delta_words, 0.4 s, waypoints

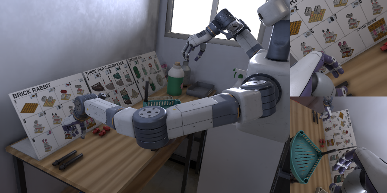R 237 247 1167, -10 94 33, -97 -1 -26, 30, tips 15 24 124, 24 69 125, 7 69 125, -10 41 66, -21 39 60. L -248 559 942, 11 98 16, 85 -1 -53, 27, tips 15 -26 124, 24 -68 125, 6 -68 125, -10 -40 66, -22 -39 60. Camera 659, 2 36 93, 100 -6 0

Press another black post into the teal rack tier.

R right 0 open 1t500500500i501500500m500500500r500500500l500500500 L left 39 down 35 near 33 tipnear 10 ccw 3 tipleft 9 open 1t500500500i500500500m500500500r500500501l500500500
